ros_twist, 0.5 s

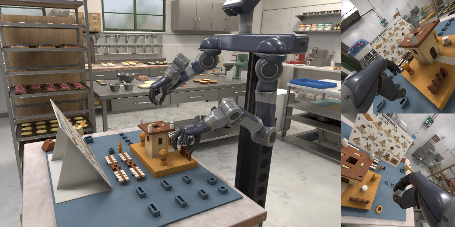R 414 -171 1129, 3 -2 -100, 97 -24 4, 6, tips 15 37 123, 23 57 125, 6 58 125, -10 43 56, -22 42 51. L 460 168 1023, 28 -12 -95, -86 40 -31, 48, tips 14 -15 124, 24 -78 125, 6 -78 125, -10 -40 66, -21 -39 60. Base. Camera 954 982 1448, -45 -85 -28, -88 47 1

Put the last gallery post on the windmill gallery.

right_twist: {linear: {x: 0.057, y: 0.196, z: -0.020}, angular: {x: -0.01, y: -0.02, z: 0.00}}
right_gripper: {position: 0.000}
right_thumb: {thumb_x: 0.001, thumb_y: 0.004, thumb_z: 0.000}
right_index: {index_x: 0.000, index_y: 0.000, index_z: 0.000}
right_middle: {middle_x: 0.000, middle_y: 0.000, middle_z: 0.000}
right_ring: {ring_x: 0.000, ring_y: 0.000, ring_z: 0.000}
right_little: {little_x: 0.000, little_y: 0.000, little_z: 0.000}
left_twist: {linear: {x: 0.000, y: 0.002, z: 0.000}, angular: {x: 0.00, y: 0.00, z: 0.00}}
left_gripper: {position: 0.047}
left_thumb: {thumb_x: 0.000, thumb_y: 0.000, thumb_z: 0.000}
left_index: {index_x: 0.000, index_y: 0.000, index_z: 0.000}
left_middle: {middle_x: 0.000, middle_y: 0.000, middle_z: 0.000}
left_ring: {ring_x: 0.000, ring_y: 0.000, ring_z: 0.000}
left_little: {little_x: 0.000, little_y: 0.000, little_z: 0.000}
cmd_vel: {linear: {x: 0.000, y: 0.000}, angular: {z: 0.000}}
